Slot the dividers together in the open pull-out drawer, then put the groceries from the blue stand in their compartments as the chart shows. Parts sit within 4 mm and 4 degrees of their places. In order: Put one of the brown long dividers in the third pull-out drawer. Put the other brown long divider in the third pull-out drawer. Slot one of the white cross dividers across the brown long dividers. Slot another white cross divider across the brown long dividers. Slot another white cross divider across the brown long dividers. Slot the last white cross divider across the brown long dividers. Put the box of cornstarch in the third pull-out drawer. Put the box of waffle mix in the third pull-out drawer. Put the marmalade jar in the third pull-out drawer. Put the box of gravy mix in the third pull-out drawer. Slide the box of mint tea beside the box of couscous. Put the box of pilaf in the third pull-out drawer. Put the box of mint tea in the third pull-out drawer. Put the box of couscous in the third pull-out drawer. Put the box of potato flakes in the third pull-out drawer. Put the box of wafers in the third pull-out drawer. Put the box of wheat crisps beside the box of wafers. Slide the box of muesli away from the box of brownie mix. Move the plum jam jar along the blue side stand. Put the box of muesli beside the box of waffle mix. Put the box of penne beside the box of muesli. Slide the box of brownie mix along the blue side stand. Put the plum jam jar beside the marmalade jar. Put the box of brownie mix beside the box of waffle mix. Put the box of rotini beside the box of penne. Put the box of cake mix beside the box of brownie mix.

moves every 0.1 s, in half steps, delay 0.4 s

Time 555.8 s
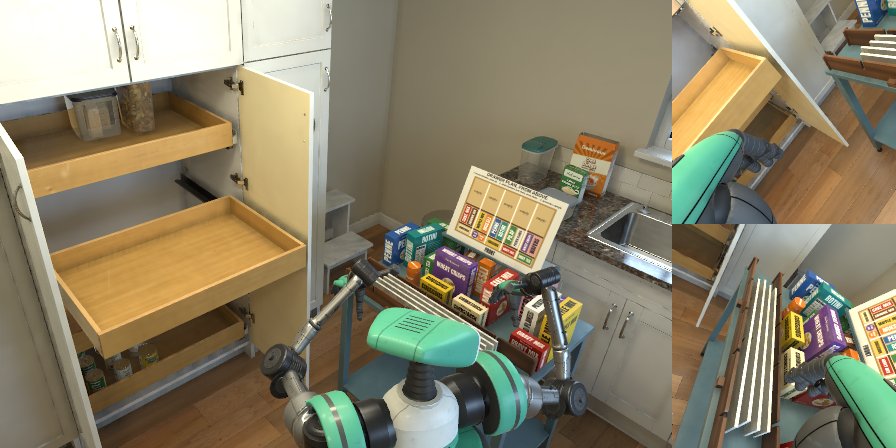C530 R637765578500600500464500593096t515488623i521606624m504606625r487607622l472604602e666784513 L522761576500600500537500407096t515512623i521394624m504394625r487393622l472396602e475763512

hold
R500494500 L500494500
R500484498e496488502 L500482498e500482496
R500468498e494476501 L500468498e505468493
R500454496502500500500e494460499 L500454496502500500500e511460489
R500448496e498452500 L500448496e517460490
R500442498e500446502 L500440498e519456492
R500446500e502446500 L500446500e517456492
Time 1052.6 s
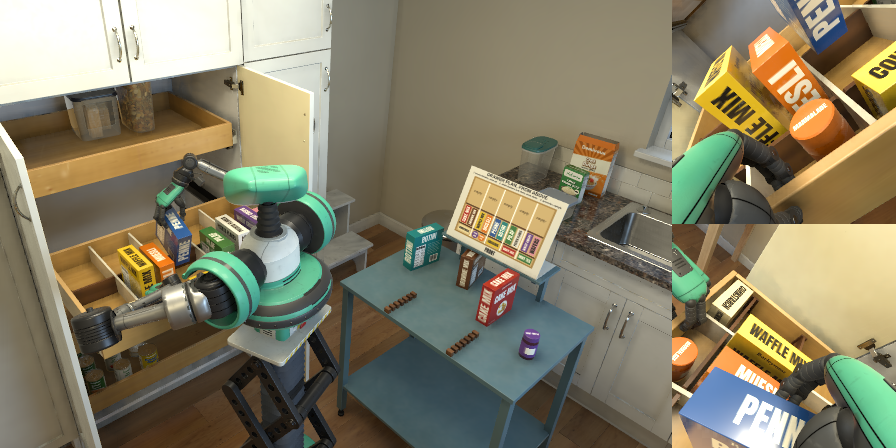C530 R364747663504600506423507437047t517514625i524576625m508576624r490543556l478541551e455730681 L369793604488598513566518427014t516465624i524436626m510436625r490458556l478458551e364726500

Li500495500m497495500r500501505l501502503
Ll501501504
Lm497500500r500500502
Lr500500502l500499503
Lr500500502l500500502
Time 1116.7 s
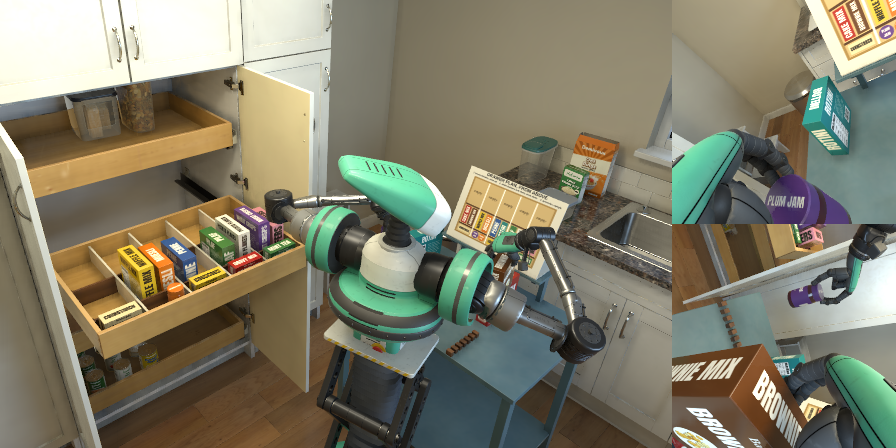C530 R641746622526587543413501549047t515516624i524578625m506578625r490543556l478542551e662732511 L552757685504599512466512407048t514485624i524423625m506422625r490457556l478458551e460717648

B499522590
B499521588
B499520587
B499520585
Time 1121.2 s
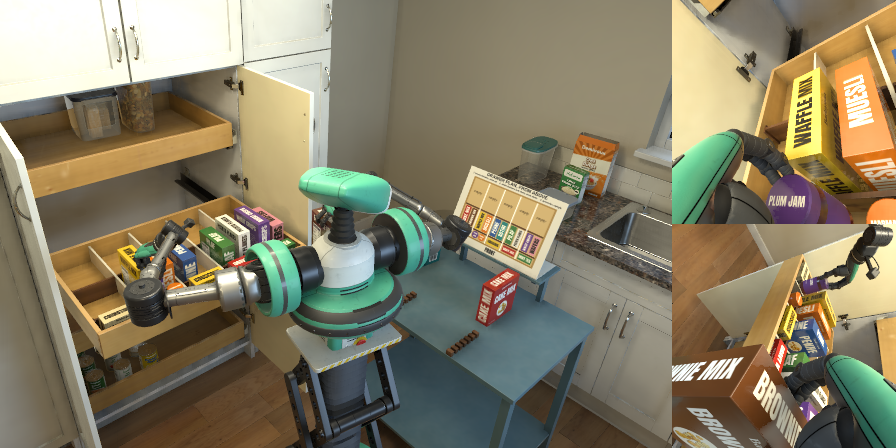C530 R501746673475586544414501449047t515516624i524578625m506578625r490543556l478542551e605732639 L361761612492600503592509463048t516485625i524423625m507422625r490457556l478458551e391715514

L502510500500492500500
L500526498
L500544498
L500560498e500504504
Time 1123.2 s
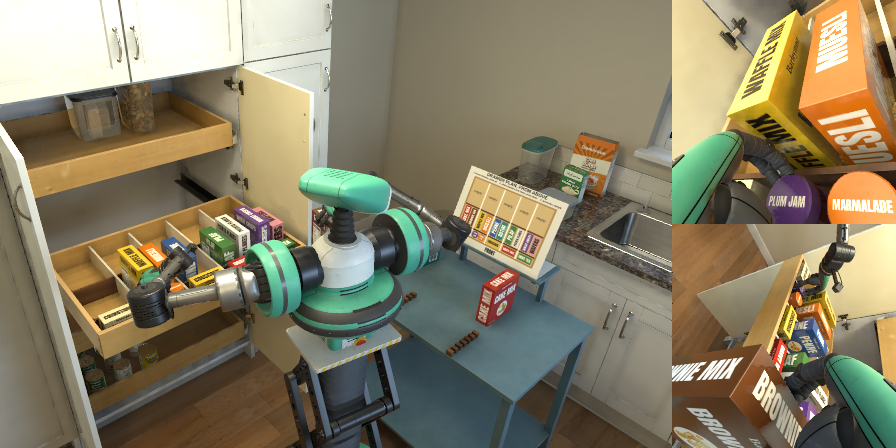C530 R501746673475586544414501449047t515516624i523578625m507577625r490543556l478542551e605732639 L360786613491600503595509471049t516486625i524423625m507422626r490457556l478458551e391721519

Lt500506500i499491500m500492500r500501502
Lt499504500i499494500m500495500r500502506l501502505
Lt499500500i499500500m499500500r500501504l501501504
Lm499503500r500501507
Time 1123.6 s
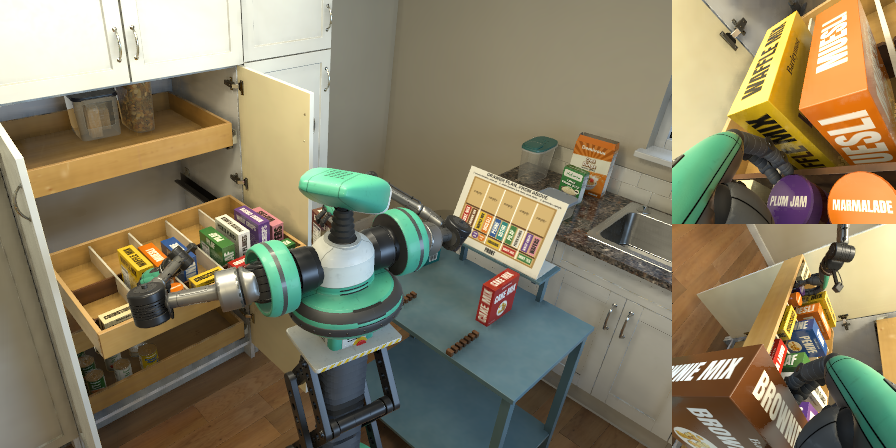C530 R501746673475586544414501449047t515516624i523578625m507577625r490543556l478542551e605732639 L360786613491600503595509471054t516488625i525420625m507419626r490457556l478458551e391721519

Lt499499500r500501505l501501503
Lr500501503
Lr500500502l501501502
Ll500500502
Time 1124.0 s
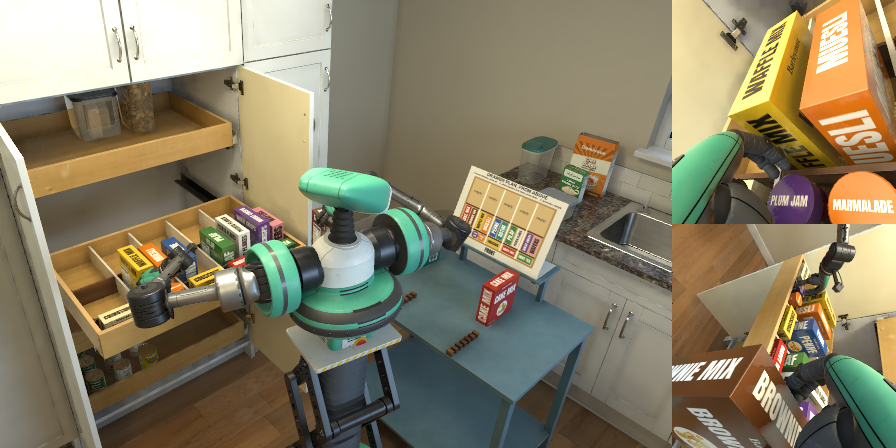C530 R501746673475586544414501449047t515516624i523578625m507577625r490543556l478542551e605732639 L360786613491600503595509471065t516492625i524413626m507413626r490459561l478460555e391721519

hold
R496496496 L500496498
R480496486500506500500 L500476498
R459496471500512500500 L500452500
R437496456500518500500 L498428500
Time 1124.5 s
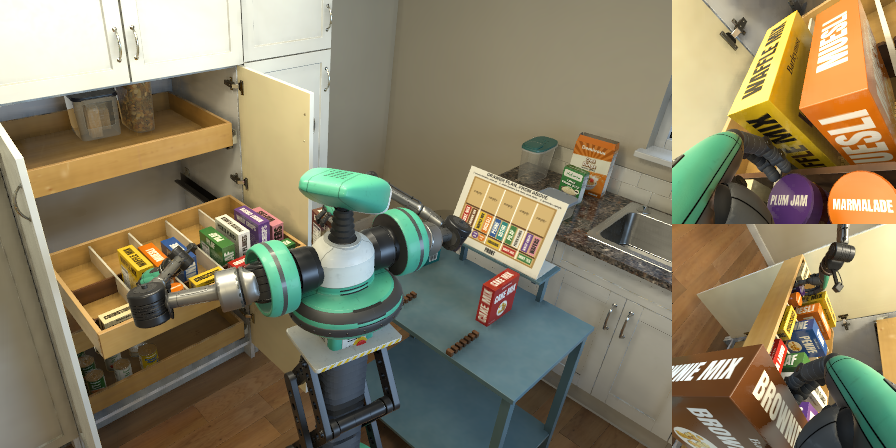C530 R501746673475586544414501449047t515516624i523578625m507577625r490543556l478542551e605732639 L360786613491600503595509471062t515492625i523415626m506415626r490460566l479462559e391721519

R423496449500522500500 L498412500
R414496448500526502500 L502400498
R417496456500528502500 L508400501500504500500
R443496489500526502500 L526416505500516502500
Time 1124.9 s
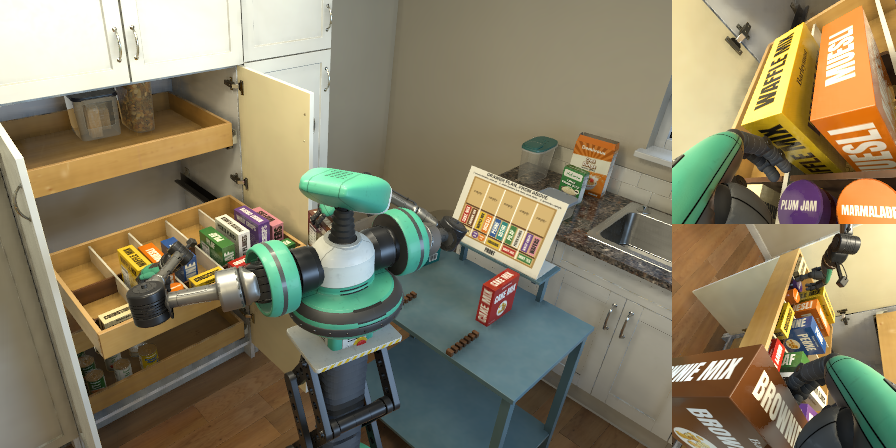C530 R496746669478587545411501454047t515516624i523578625m507577625r490543556l478542551e602734641 L361780613491600503595510471062t515491625i523415626m506415626r490459566l479461559e391720519

R477496527500524502500 L545440509498528504500
R505498547500516500500 L561466513496536504500
R517496542502508500500 L565484516498538504500
R515496526502504500500 L565496514498538504500
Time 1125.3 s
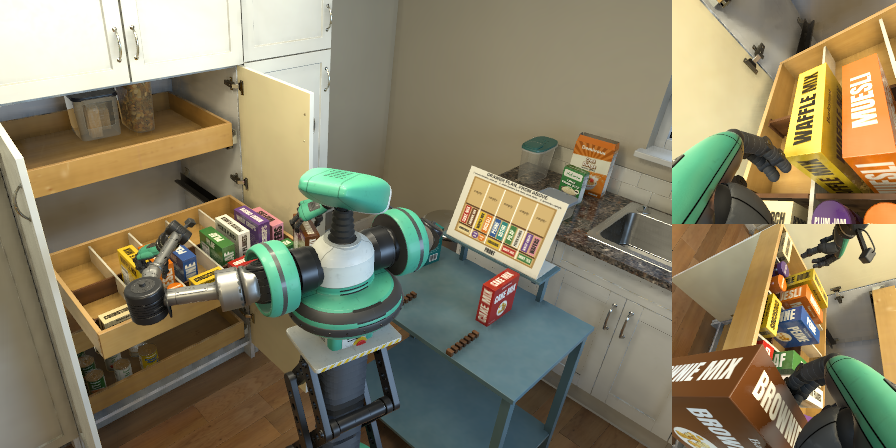C530 R479746660486587547405501470047t515516624i523578625m507577625r490543556l478542551e584741649 L361760613491600503595510469062t515491625i523415626m506415626r490459566l479461559e390716517

L563500511498538504500
L561500511498538504500
L561500513498538502500
L563500513496540502500
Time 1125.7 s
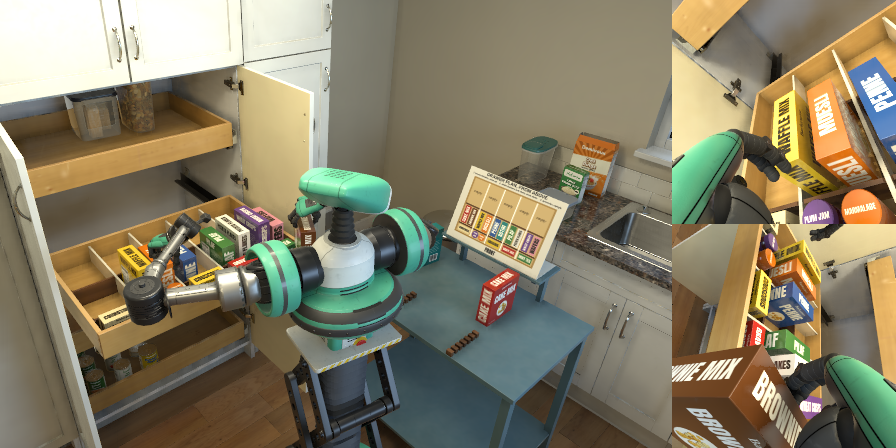C530 R480746669491587549402501481047t515516624i523577625m507577625r490543556l478542551e581741650 L375754616488599504582512444062t515491625i523415626m506415626r490459566l479461559e391714514

L563500513496540504500
L563498513498538504500
L563498513498538504500
L563498513498538504500
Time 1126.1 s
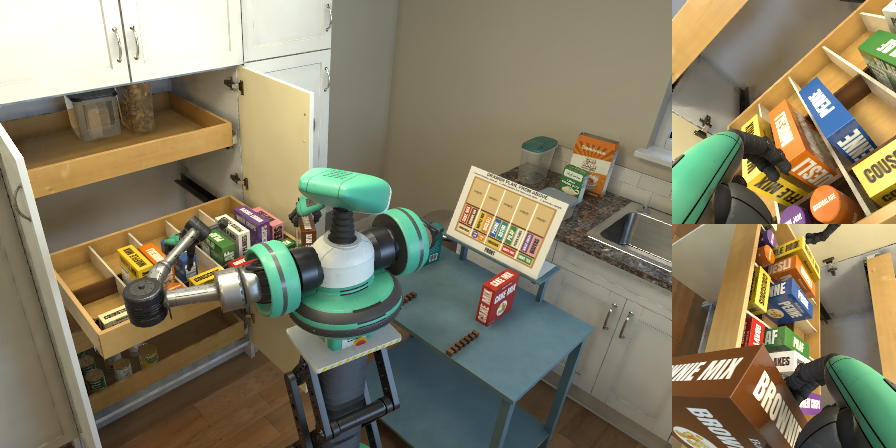C530 R480746669491587549402501481047t515516624i523578625m507577625r490543556l478542551e582741650 L386754618487599505566512426062t515491625i523415626m506415626r490459566l479461559e391714512

L561498511498538502500e499496510
L561498511498538502500e497492508
L557498511498538504500e497500508
L551500508498538504500e497502506
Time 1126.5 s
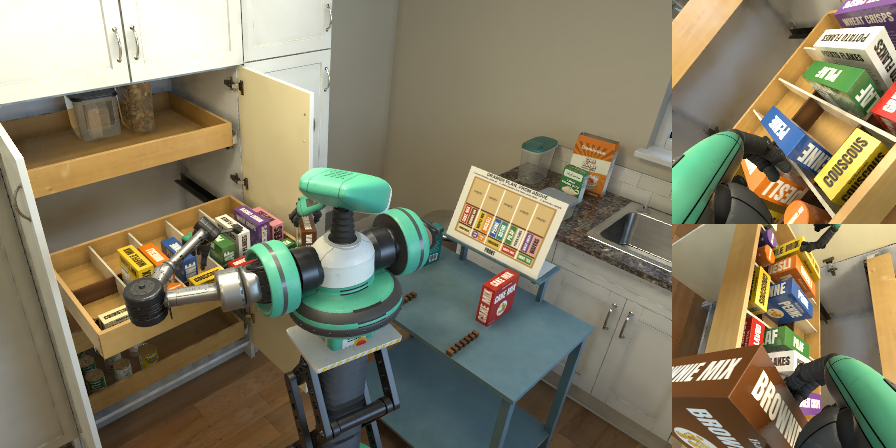C530 R480746669491587549402501481047t515516624i523577625m507577625r490543556l478542551e582741650 L399754621485599506542512410062t515491625i523415626m506415626r490459566l479461559e391714513

L544498505498538504500
L536496502498538502500
L530498500498538502500
L523498497498538504500
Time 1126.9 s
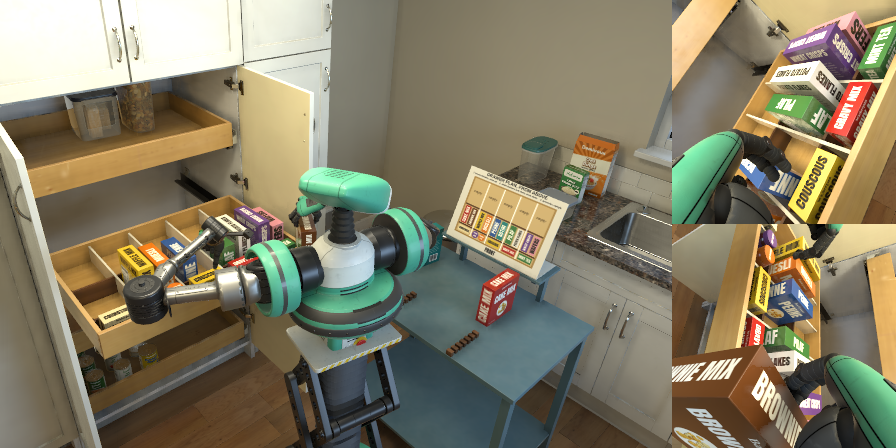C530 R480746669491587549402501481047t515516624i523577625m507577625r490543556l478542551e582741650 L411754623484598508516511402062t515491625i523415626m506415626r490459566l479461559e391714515

L517498494498538504500
L515498494498538504500
L513498493498538504500
L513498491498540504500
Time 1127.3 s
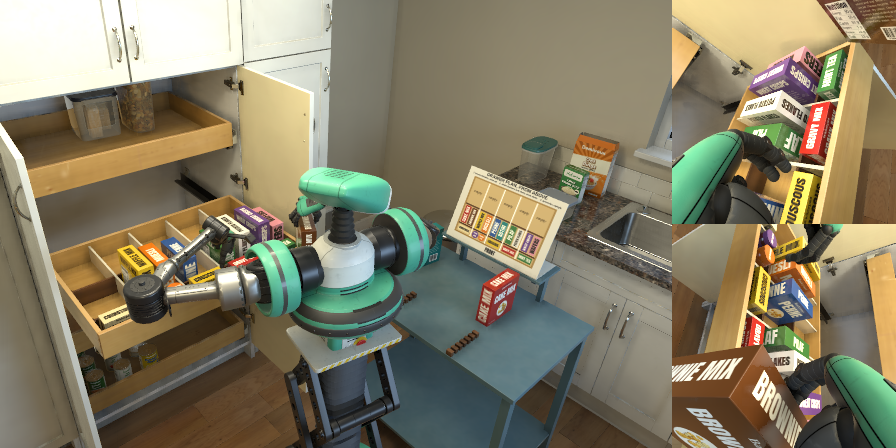C530 R480746669491587549402501481047t515516624i523577625m507577625r490543556l478542551e582741650 L418754624484598511489509401062t515491625i523415626m506415626r490459566l479461559e391714515

L511498491498538504500
L511498491496538504500
L513498493496538504500
L513498493498538504500
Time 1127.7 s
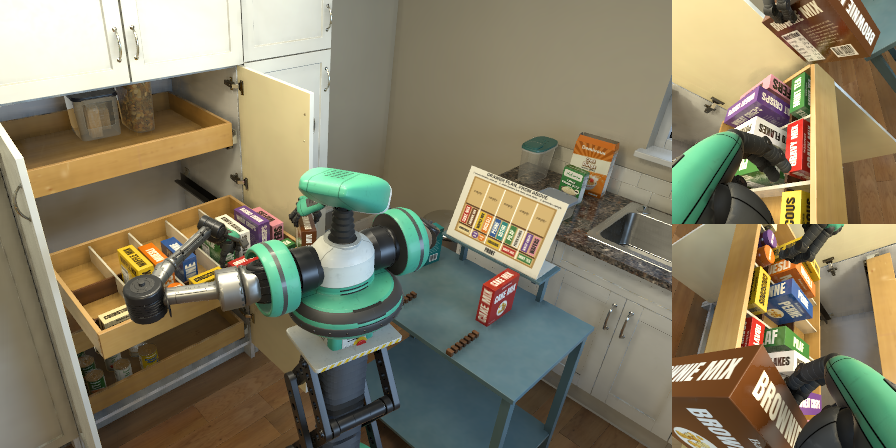C530 R480746669491587549402501481047t515516624i523577625m507577625r490543556l478542551e582741650 L421753622485598513459506409062t515491625i523415626m506415626r490459566l479461559e391713514

Ri499477495m499478492 L511500493498536504500
L509500493498530502500
L509498495498522502500
hold
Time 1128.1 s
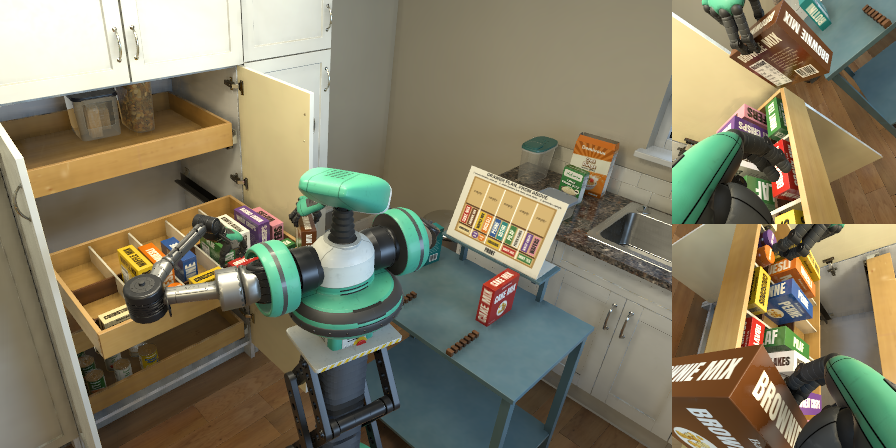C530 R480746669491587549402501481047t515516624i523577625m507577625r490543556l478542551e582741650 L424753621486598515438503421062t515491625i523415626m506415626r490459566l479461559e391713516

L502498498500504500500
hold
hold
hold
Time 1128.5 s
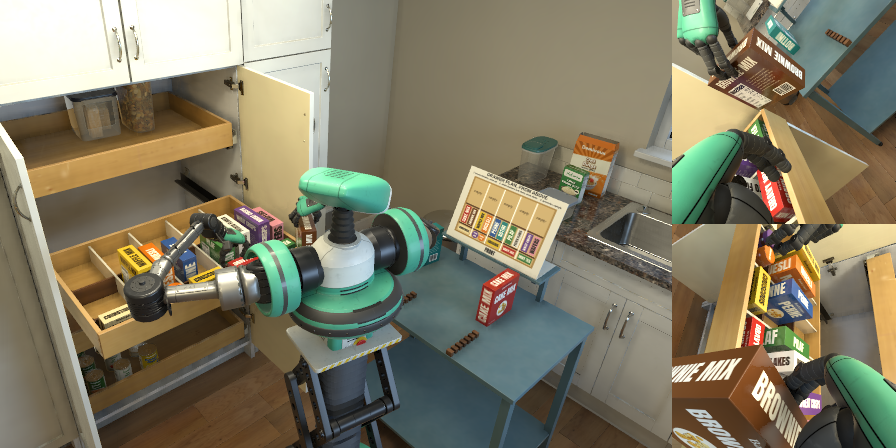C530 R480746669491587549402501481047t515516624i524577625m507578625r490543556l478542551e582741650 L425753620487598516424501435062t515491625i523415626m506415626r490459566l479461559e390714518

hold
L498500498
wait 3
B500502504
L500500500 B501510513
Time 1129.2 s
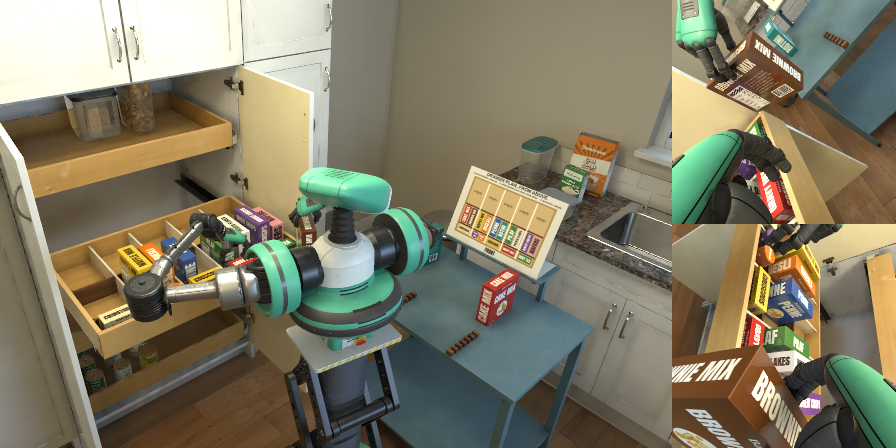C530 R480746669491587549402501481047t515516624i524577625m507578625r490543556l478542551e582741650 L425753620487598516424501435062t515491625i523415626m506415626r490459566l479461559e390714518

B503521527
R493496493500500500500t504544484 L493502495500500500500 B504532541
B504541554
B505550565
B505556573
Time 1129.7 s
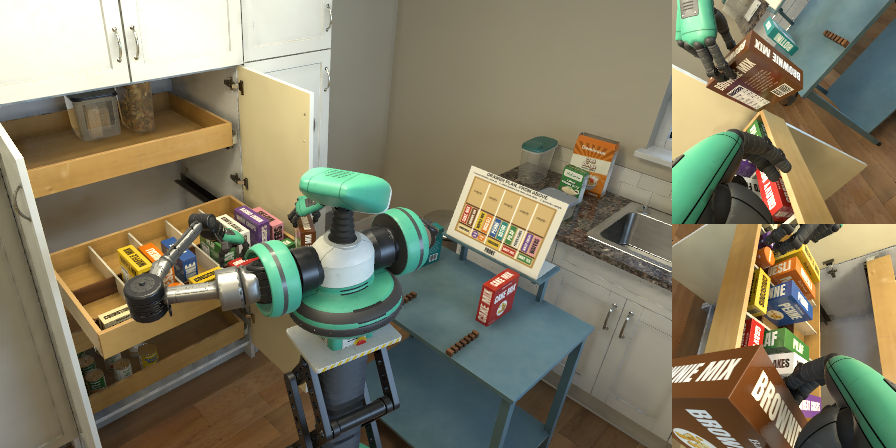C530 R478746669490587549402501479047t515516624i524577625m507577625r490543556l478542551e579741650 L424753619487598516425500434062t515491625i523415626m506415626r490459566l479461559e389714515

B505559577
B504560578
B505558577
B504555572
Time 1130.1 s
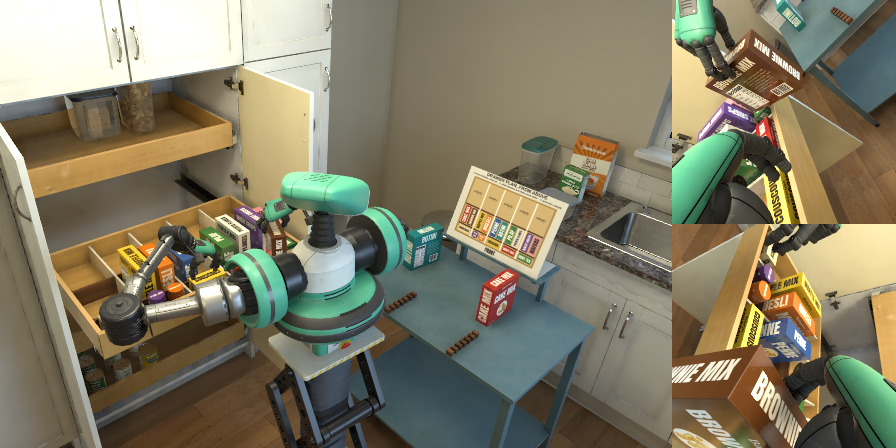C530 R442747653482587546407500463047t515516624i524577625m507577625r490543556l478542551e540741652 L397753594484598513437500422062t515491625i523415626m506415626r490459566l479461559e380714482

B505549564
B504541554
L506496503 B504531542
B502521527
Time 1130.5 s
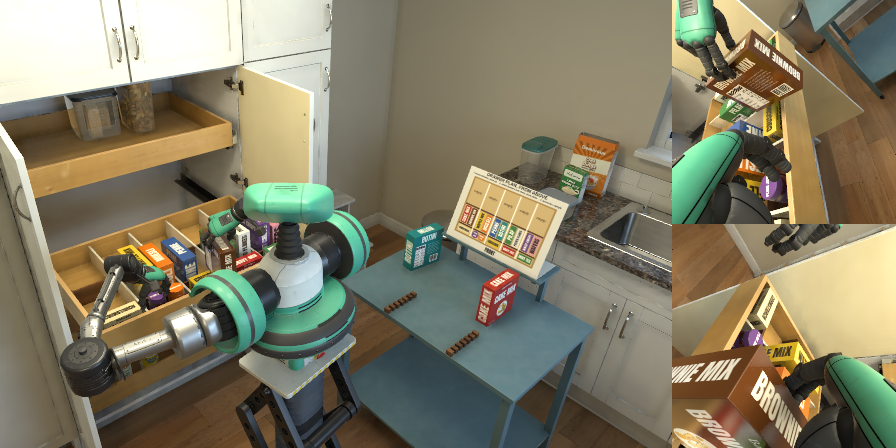C530 R406747628474587542416501446047t515516624i524577625m507577625r490543556l478542551e508741647 L373753561482598510453501412062t515491625i523415626m506415626r490459566l479461559e378714453

B501509512
hold
hold
hold
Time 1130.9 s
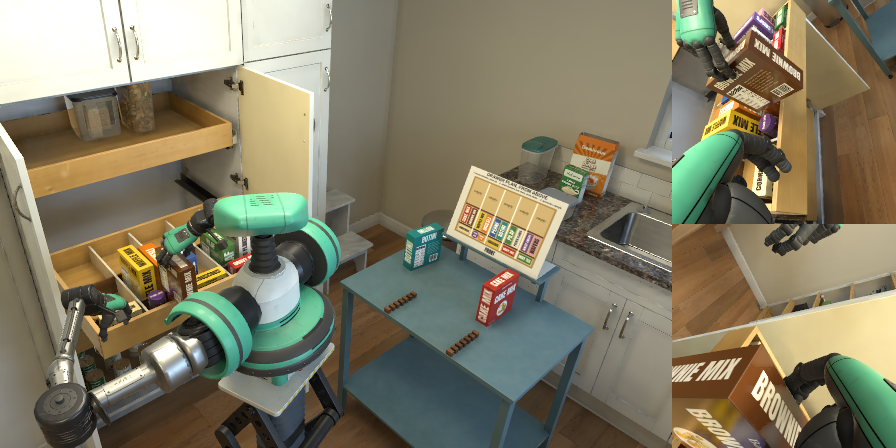C530 R380746601468587538426501433047t515516624i524577626m507577625r490543556l478542551e478741637 L358754531481598508468501405062t515492625i523415626m506415626r490459566l479461559e381714426

hold
hold
hold
hold
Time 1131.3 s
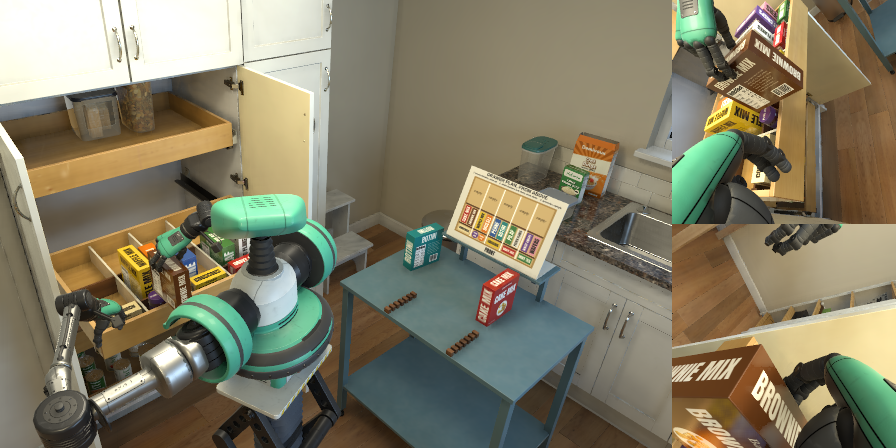C530 R378746599466587537427501432047t515516624i524577626m507577625r490543556l478542551e474741636 L357753528480598507470500405062t515491625i523415626m506415626r490459566l479461559e382714422

hold
hold
hold
R500468496
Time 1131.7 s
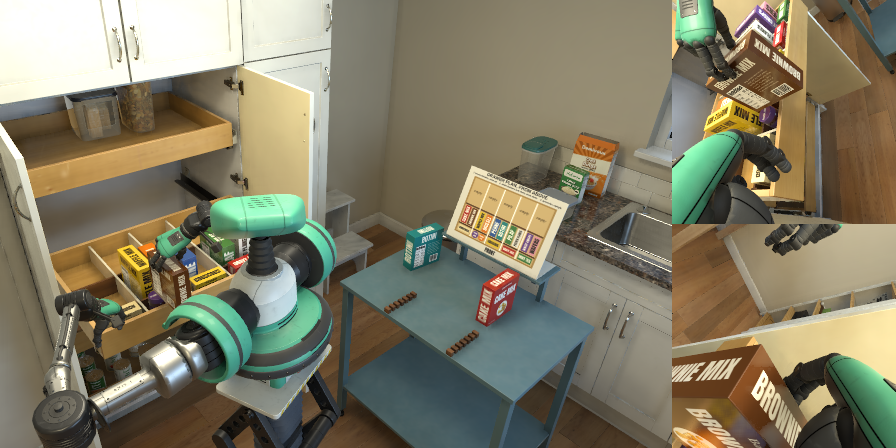C530 R377746598467587537427501432047t515516624i524577626m507577625r490543556l478542551e474741636 L357753527480598507470501405062t515491625i523415626m506415626r490459566l479461559e382714422

R500438498
R496410500
R485406506
R454426517
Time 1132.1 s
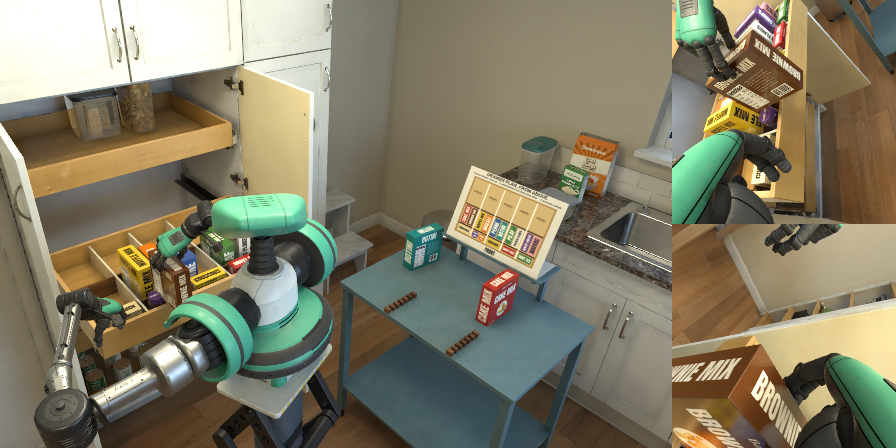C530 R378746599466587536427501432047t515516624i524577626m507577625r490543556l478542551e474741636 L357753528480598507470500405062t515491625i523415626m506415626r490459566l479461559e382714422

R420458529t505544484
R401482535
R397492536500500500500
R397496536
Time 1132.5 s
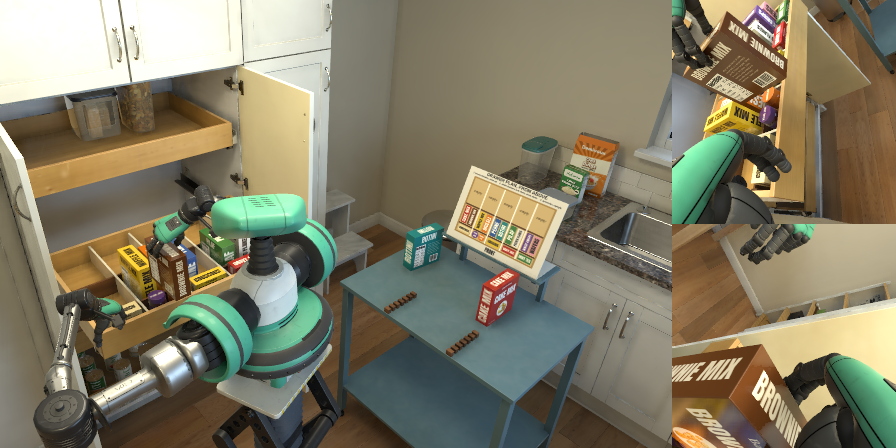C530 R376732599466587537427501432047t515516624i524577626m507577625r490543556l478542551e466735636 L357753528480598507470500405062t515491625i523415626m506415626r490459566l479461559e382714422

R399496537500502502500
R399494537
R399496537500500502500
R399498535
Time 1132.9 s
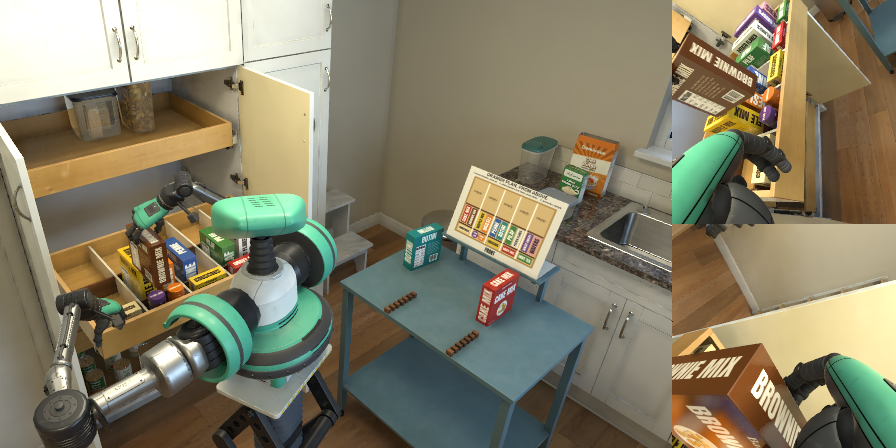C530 R358727606468587537427501432047t517516625i524578626m507577625r490543556l478542551e452731632 L357753528480598507470500405062t515491625i523415626m506415626r490459566l479461559e382714422

R402506533
R425538525
R452572517t502544484
R479596510
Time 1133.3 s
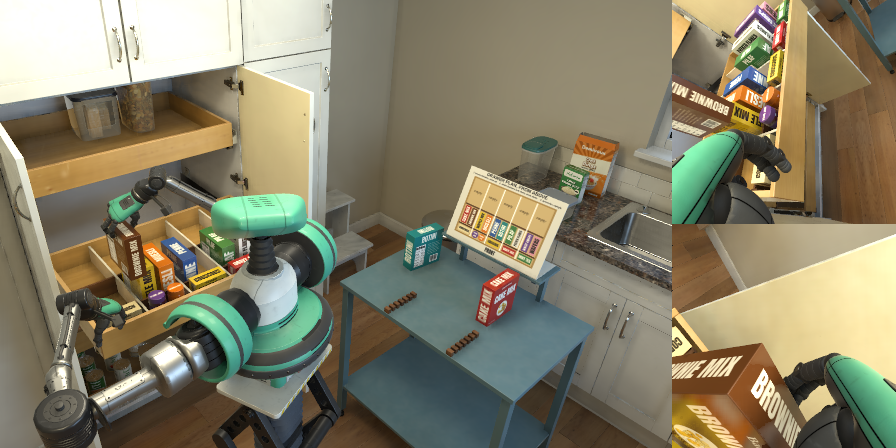C530 R337727614468588536426501433047t517516625i524578626m507577625r490543556l478542551e439725625 L357753528480598507470500405062t515491625i523415626m506415626r490459566l479461559e382714422

R496596504
R502582502500502502500
R502558500
R500530498
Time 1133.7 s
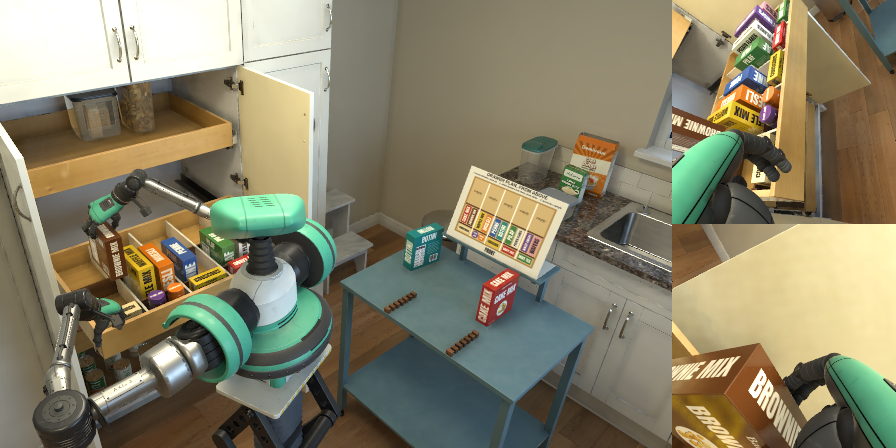C530 R321734620468588537426502433047t517516625i524578626m507577625r490543556l478542551e430720617 L357753528480598507470500405062t515491625i523415626m506415626r490459566l479461559e382714422

hold
hold
hold
hold
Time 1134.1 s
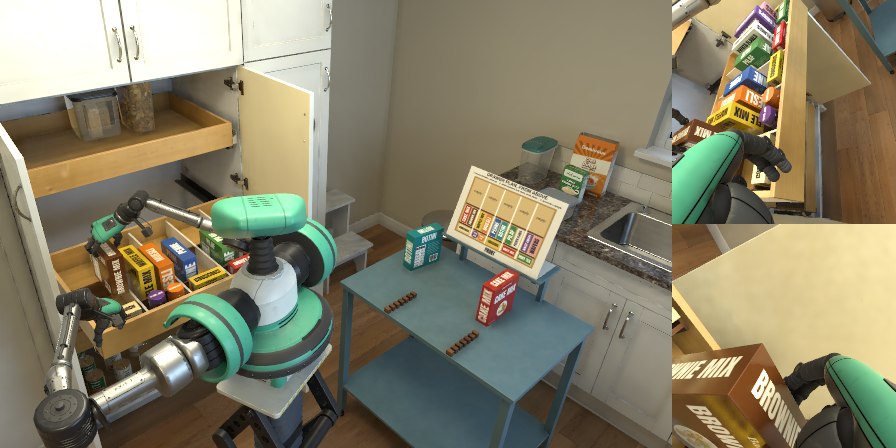C530 R321752621468587537426501433047t517516625i524578626m507577625r490543556l478542551e432729616 L357753528480598507470500405062t515491625i523415626m506415626r490459566l479461559e382714422

hold
R502522500502498500500t501544484m499479493
R502548502502496498500
R502570502
R500570500
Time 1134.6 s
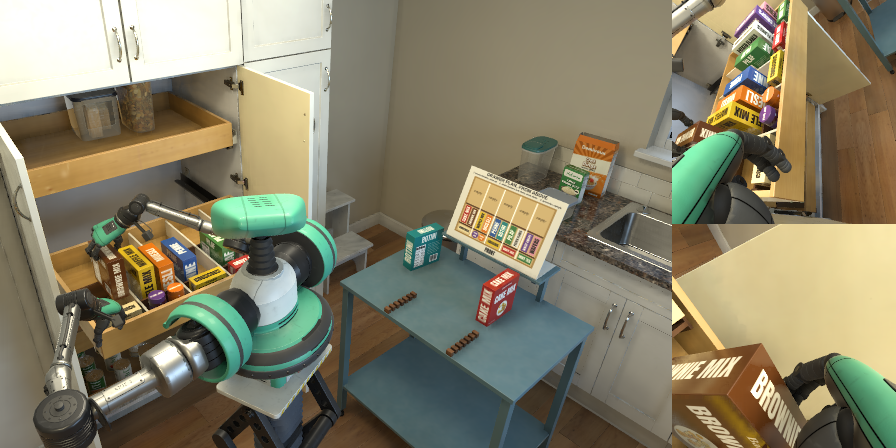C530 R320753621468587537426501433047t517516625i524578626m507577625r490543556l478542551e432730616 L357753528480598507470500405062t515491625i523415626m506415626r490459566l479461559e382714422

R502570498
R502562500
R502548500
R500534500
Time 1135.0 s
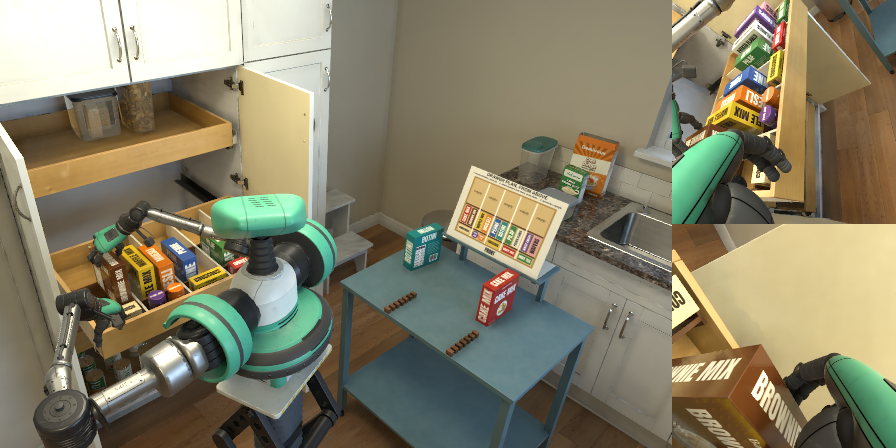C530 R320762621468587537427502432047t515516624i524578626m507578625r490543556l478542551e433733615 L357753528480598507470500405062t515491625i523415626m506415626r490459566l479461559e382714422

R502518498
hold
hold
hold
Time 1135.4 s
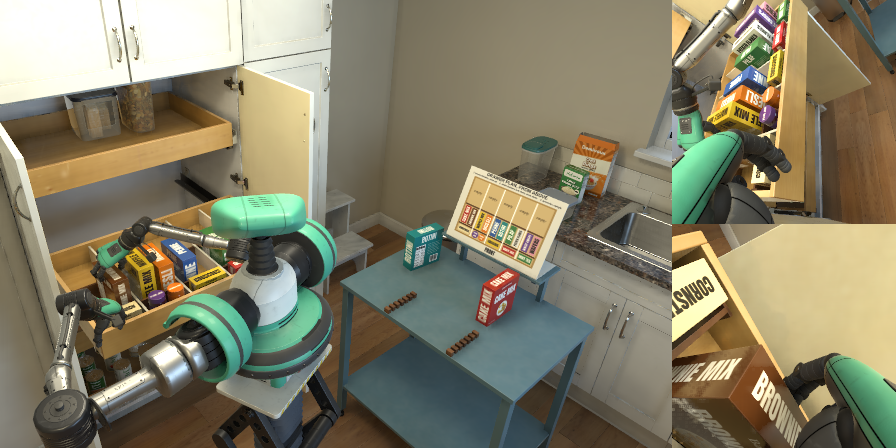C530 R321776621468587537427502432047t515516624i524578626m507578625r490543556l478542551e434738614 L357753528480598507470500405062t515491625i523415626m506415626r490459566l479461559e382714422

R500500500t501524495i499488498m500488497
Rt501500500i500499500m500499500
Rt500499500i500501500m500501500
Rt500499500i500502500m500502500
Ri500503500m500502500
Rt500500499i500503500m500503500
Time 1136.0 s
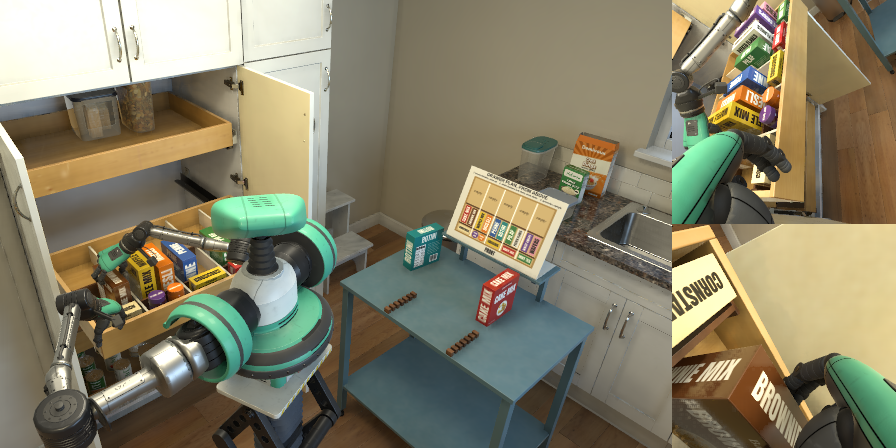C530 R321778621468587537427502432047t515516624i524578626m507578625r490543556l478542551e434739613 L357753528480598507470500405062t515491625i523415626m506415626r490459566l479461559e382714422

Rt500493499i500508500m500508500r500499502l500498503
Ri500506500m500507500r500498506
Rt500496500i500502500m500503500r500500505l501498506
Rt500501501m499499500r500499503l500500504
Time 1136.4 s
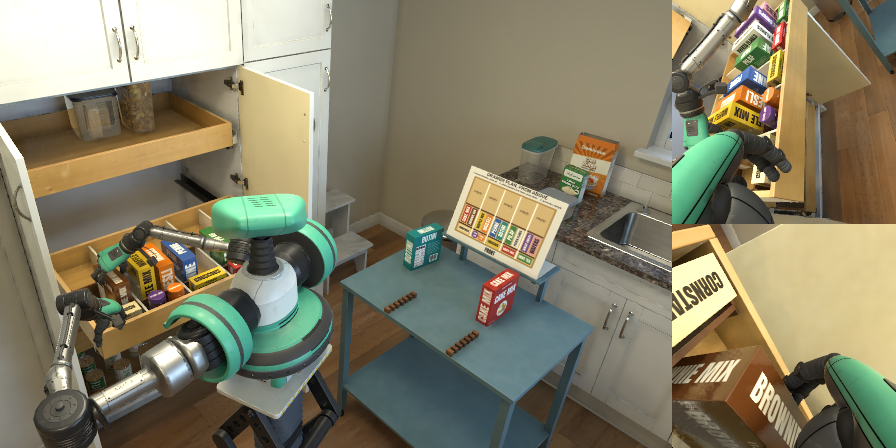C530 R321778621468587537427502432054t515512625i524580626m507580625r490543556l478542551e434739613 L357753528480598507470500405062t515491625i523415626m506415626r490459566l479461559e382714422

Rt500503501r500500502l500500502
Rr500500502l500500502
Rr500500502
Rr500500502
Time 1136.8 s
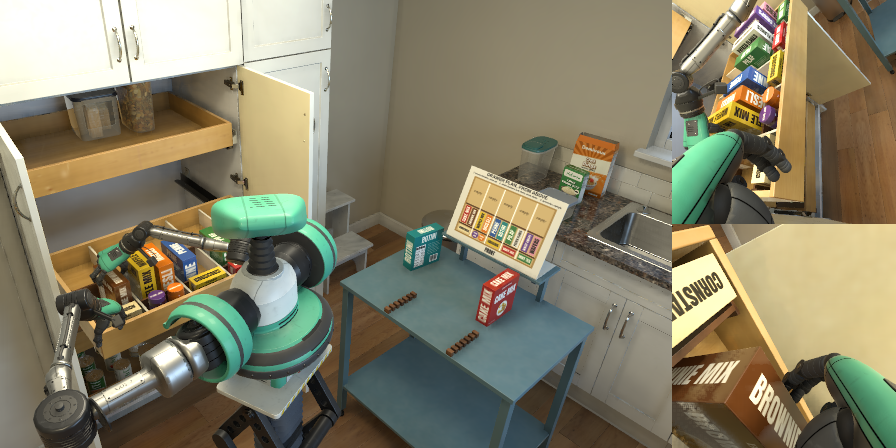C530 R321778621468587537427502432066t515506624i524586626m507586625r490542561l478540556e434739613 L357753527480598507470501405062t515491625i523415626m506415626r490459566l479461559e382714422

Rl501500501
Rr500500502
R502488500 L498500500500494498500
R502468500r500499501l500499501 L494500501502486496500
R500444500 L488500501503476494500
R502424500e496468516 L484500500503468492500
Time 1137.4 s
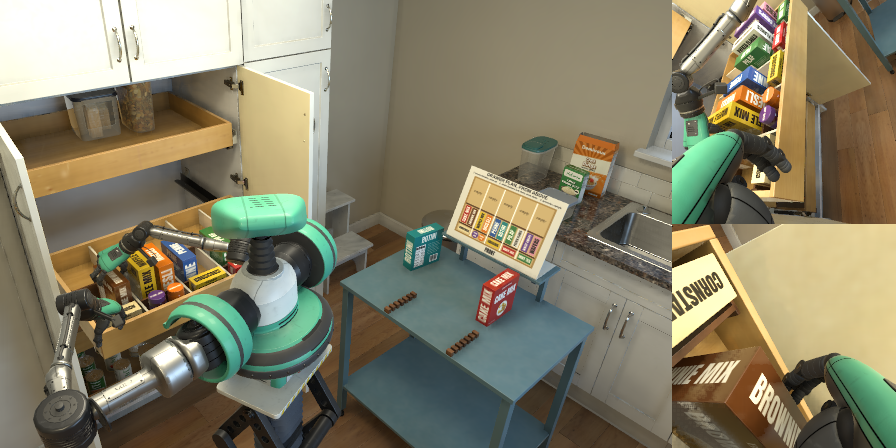C530 R321778621468587537427502432062t515508625i524585626m506585625r490541565l479540558e434739613 L357753528480598507470501405062t515491625i523415626m506415626r490459566l479461559e382714422

R515418494500498500500 L482500500503462490500
R538420486500492500500 L482500502505462491500
R565444477500484500500 L482502502505462491500
R588470472500480500500 L482500502505462491500
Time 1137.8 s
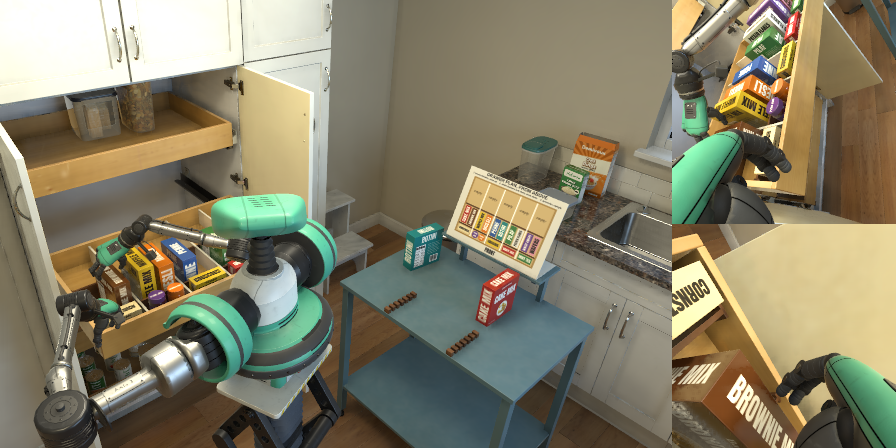C530 R321770621468587537427502432062t515508625i524585626m506585625r490540566l479539560e434738614 L355753528483598506482502402062t515491625i523415626m506415626r490459566l479461559e382714422

R600492467500478500500 L484500502503462492500
R603498464500476500500 L484500502503462492500
R601500462498474500500 L482502502503462490500
R601502462498474498500 L480502500505462491500
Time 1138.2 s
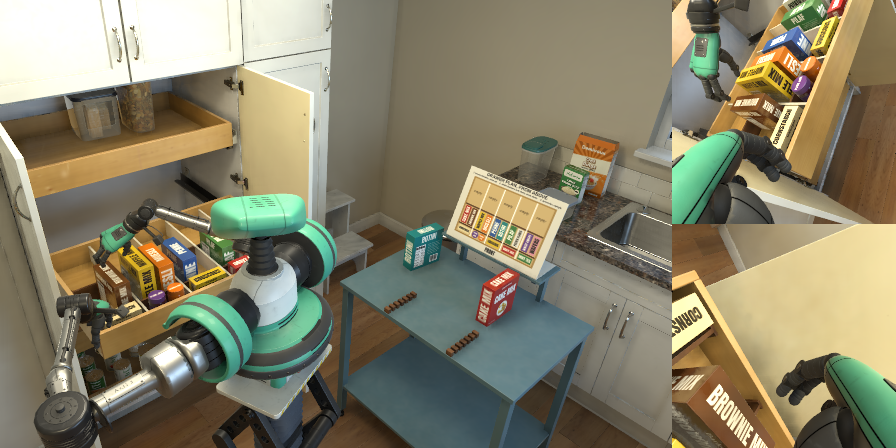C530 R332756617464587534433502425062t515508625i524585626m506585625r490540566l479539560e442737623 L351754528490599505513506401062t515491625i523415626m506415626r490459566l479461559e383714421

R601500463498476498500 L480502500505462491500
R603500464498476500500 L482500500503462490500
R603500464498476500500 L482500500503462490500
R599500463500476498500e578492523 L482500500503462492500
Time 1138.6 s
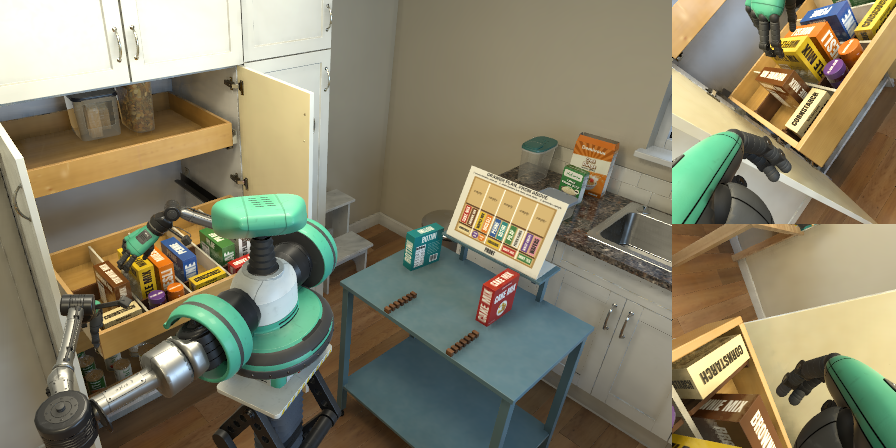C530 R350756609458586528445501416062t515508625i524585626m506585625r490540566l479539560e455742629 L348754528494600505536506407062t515491625i523415626m506415626r490459566l479461559e382714422

R586500468500478498500 L482502500503462492500
R567502476498484498500 L482502502503462490500
R542502483498490498500 L482502502503462490500
R519500492 L482502500503462490500
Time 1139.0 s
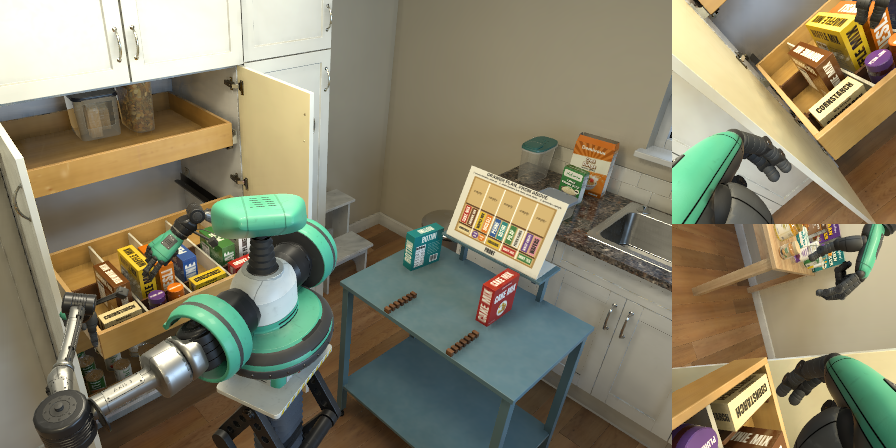C530 R370755601454586520460500408062t515508625i524585626m506585625r490540566l479539560e471744634 L344754529500600507560506420062t515491625i523415626m506415626r490459566l479461559e381715423

L482502500503468492500
R500500500500498500500 L486502500503474494500e491496511
L492500499502484496500
R500500500 L498498500500492498500
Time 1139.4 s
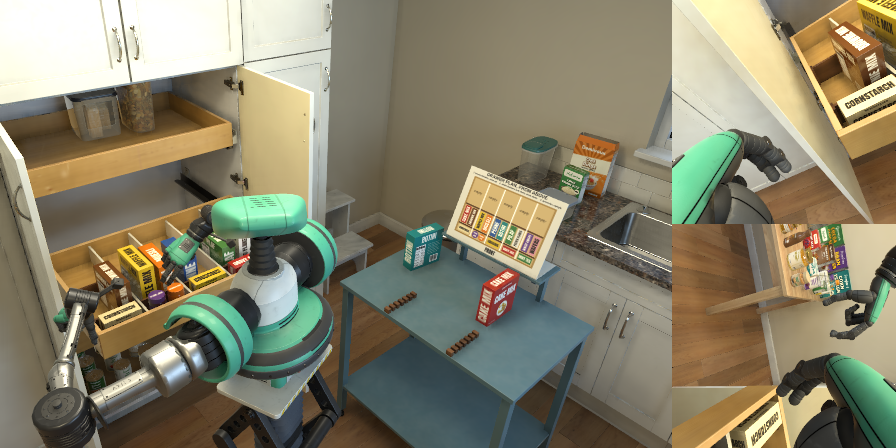C530 R382755596452586516469500405062t515508625i524585626m506585625r490540566l479539560e483742636 L341755529504599510580502440062t515491625i523415626m506415626r490459566l479461559e379716426

hold
hold
L500500500
hold
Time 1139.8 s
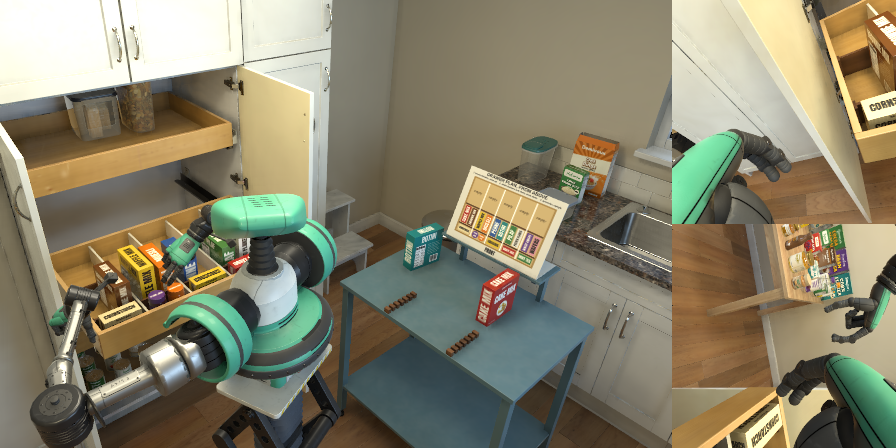C530 R382755596452586515470501405062t515508625i524585626m506585625r490540566l479539560e483742636 L338755529507599513588500453062t515491625i523415626m506415626r490459566l479461559e377716428

hold
R498500500
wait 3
B500500498
B500498492
